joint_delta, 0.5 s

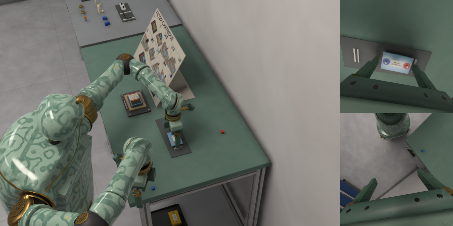R joints 132 21 -95 107 -95 106 -129, 410 -40 207, 0 0 -100, 0 100 0, 110. L joints 111 78 -105 118 120 -101 -82, 424 380 28, 0 0 -100, 45 -89 0, 92. Torso joints 244. Base. Camera 739 -895 1461, -18 69 -70, 98 21 -5

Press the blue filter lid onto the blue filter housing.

L493500500499491509490479 B500500500
